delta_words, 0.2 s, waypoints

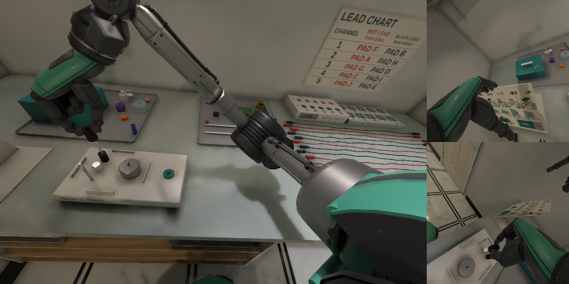R -219 217 235, -1 100 0, -91 -1 -41, 5, tips 15 32 124, 16 59 126, 6 45 63, -10 42 56, -22 42 51. L -497 38 197, 0 100 -1, 50 -1 -86, 96, tips 15 12 123, 21 -106 124, 4 -106 125, -13 -107 122, -28 -104 102. Base. Head -31 33. Camera 1218, 8 69 72, 99 -11 0

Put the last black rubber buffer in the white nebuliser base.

R left 33 down 40 near 24 ccw 5 close 5t503513496i502487496m500501499r500501500l501499501 L right 1 away 1 tipaway 0 B500499500
